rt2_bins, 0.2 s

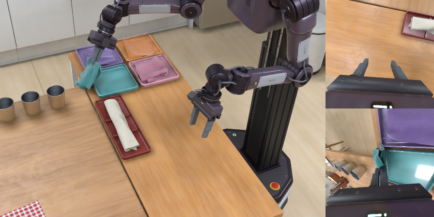R 602 -330 95, 51 24 -83, -86 7 -51, 3. L 411 244 145, 27 7 -96, 10 -99 -4, 66. Base. Camera 1067 1300 1339, -33 -67 -67, -91 42 3

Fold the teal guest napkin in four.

0 118 133 122 122 125 126 246 128 128 128 128 128 128 102 128 128 128
